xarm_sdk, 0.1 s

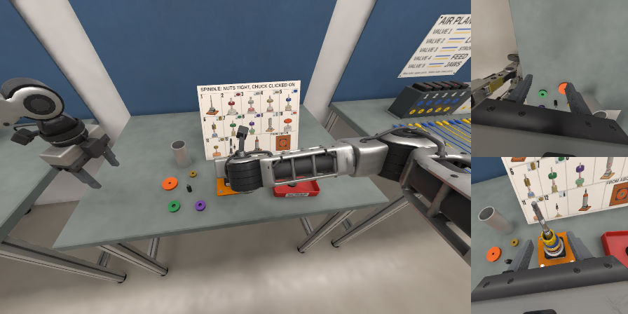R 463 11 138, 75 14 -64, 18 -98 0, 67. L 387 356 173, 0 0 -100, 99 -11 0, 66. Base. Head 0 46. Camera 121 0 510, 70 0 -72, 0 -100 0
right.set_servo_cartesian([462.9, 10.7, 138.1, 179.7, -49.9, 10.6])
right.set_gripper_position(514)
left.set_servo_cartesian([386.7, 355.7, 173.1, -180.0, -0.1, 83.7])
left.set_gripper_position(507)
base.move(0.0, 0.0, 0.0)
head.move(0.0, 46.0)

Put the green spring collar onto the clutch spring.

right.set_servo_cartesian([443.1, -11.7, 159.1, 179.7, -49.9, 7.3])
right.set_gripper_position(703)
left.set_servo_cartesian([381.6, 311.0, 152.1, -180.0, -0.1, 82.8])
head.move(-0.1, 45.9)
